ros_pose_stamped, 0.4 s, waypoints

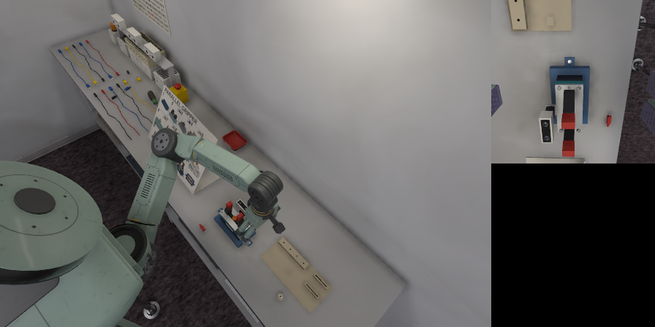R 557 -216 239, 0 0 -100, -99 13 0, 120. Base. Camera 235 -414 1094, 46 38 -81, 67 -74 3
pose: {position: {x: 0.5565, y: -0.2158, z: 0.2394}, orientation: {x: -0.659, y: 0.753, z: 0.000, w: 0.001}}
gripper: {position: 0.1199}
base: {forward: 0.0000, left: 0.0000, turn_left: 0.000}

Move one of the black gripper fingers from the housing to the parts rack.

pose: {position: {x: 0.5692, y: -0.1601, z: 0.2375}, orientation: {x: -0.659, y: 0.752, z: 0.003, w: -0.001}}
gripper: {position: 0.0773}
